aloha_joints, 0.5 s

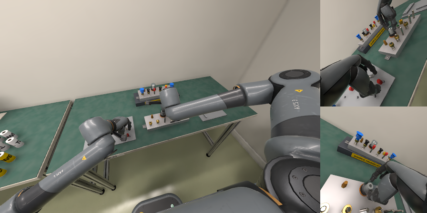R joints 78 70 -93 129 40 -74 108, 546 -146 69, 3 2 -100, 95 -31 2, 16, tips 16 23 123, 25 67 125, 6 45 64, -14 42 57. L joints 18 48 -43 137 21 -78 46, 465 83 43, 3 -2 -100, -93 38 -4, 17, tips 17 -23 124, 26 -70 125, 6 -43 75, -13 -40 66. Torso joints 606. Base. Head -14 45. Camera 129 -20 534, 69 -17 -71, -24 -97 0
[0.319, 0.832, -0.754, 2.388, 0.373, -1.361, 0.795, 0.18, 0.017, -0.023, 0.124, 0.026, -0.070, 0.125, 0.006, -0.043, 0.075, -0.013, -0.040, 0.066, 1.359, 1.220, -1.627, 2.253, 0.699, -1.298, 1.885, 0.16, 0.016, 0.023, 0.123, 0.025, 0.067, 0.125, 0.006, 0.045, 0.064, -0.014, 0.042, 0.057, 0.606, 0.000, 0.000, 0.000, -0.239, 0.784]

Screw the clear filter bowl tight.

[0.326, 0.833, -0.747, 2.394, 0.384, -1.371, 0.796, 0.18, 0.017, -0.023, 0.124, 0.026, -0.070, 0.124, 0.006, -0.043, 0.076, -0.013, -0.040, 0.066, 1.385, 0.903, -1.501, 2.025, 1.085, -1.879, 2.553, 0.01, 0.018, 0.035, 0.120, 0.024, 0.054, 0.121, 0.006, 0.044, 0.065, -0.013, 0.042, 0.057, 0.602, 0.000, 0.000, 0.000, -0.238, 0.784]
